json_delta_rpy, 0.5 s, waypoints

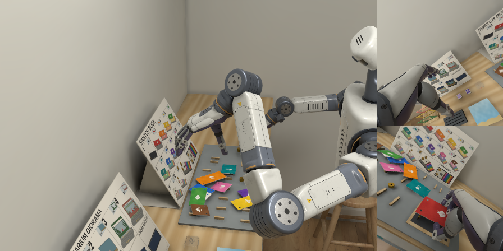R 424 -443 66, 11 16 -98, 99 6 12, 33, tips 15 14 112, 16 79 113, 7 45 63, -11 43 56, -22 42 51. L 518 247 413, 0 0 -100, -100 0 0, 96, tips 15 12 123, 21 -106 124, 4 -106 125, -13 -107 122, -28 -104 102. Base. Camera 329 1364 1015, 18 -89 -42, -98 -19 -2

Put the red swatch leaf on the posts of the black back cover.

{"right": {"position": {"x": -2.8, "y": -8.5, "z": -10.5}, "rotation": {"roll": 0.2, "pitch": -0.1, "yaw": -1.5}, "grip": 0.19, "thumb": {"thumb_x": -0.1, "thumb_y": 5.5, "thumb_z": -0.5}, "index": {"index_x": 0.6, "index_y": -6.1, "index_z": -1.0}, "middle": {"middle_x": 0.0, "middle_y": 0.0, "middle_z": -0.1}, "ring": {"ring_x": 0.2, "ring_y": -0.2, "ring_z": -0.2}, "little": {"little_x": 0.4, "little_y": 0.0, "little_z": -0.1}}, "left": {"position": {"x": 0.3, "y": 0.0, "z": -0.1}}}
